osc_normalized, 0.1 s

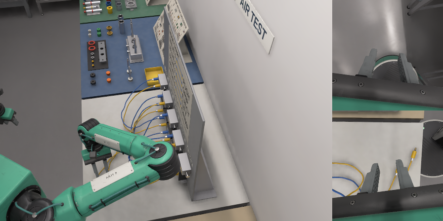R 366 -212 185, -29 -34 -89, -77 64 2, 31. L 395 347 162, 25 9 -96, 34 -94 1, 40. Base. Camera -95 -759 1355, 58 31 -76, 47 -88 0

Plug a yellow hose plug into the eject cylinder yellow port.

[-0.058, 0.046, -0.065, -0.007, 0.001, -0.102, 0.39, 0.000, 0.000, 0.000, 0.000, 0.000, 0.000, 0.28, 0.000, 0.000, 0.000]
